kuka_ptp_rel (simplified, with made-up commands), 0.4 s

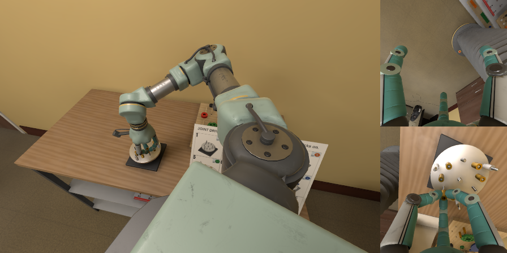R joints 84 58 -106 115 -128 86 -65, 420 -300 102, 0 0 -100, 17 -98 0, 6, tips 0 -11 146, 10 6 146, -9 5 146. L joints 112 60 -74 122 -119 146 -79, 346 292 429, 0 0 -100, 0 -100 0, 142, tips 0 82 147, 71 -41 147, -71 -41 147. Torso joints 489. Base. Head -58 48. Camera 67 -67 673, 35 -57 -74, -85 -53 0

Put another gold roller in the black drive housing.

R: PTP_REL {A1 -0.78, A2 -0.23, A3 -0.09, A4 -0.47, A5 -0.34, A6 -0.71, A7 0.26}
R: GRIP(0.0)
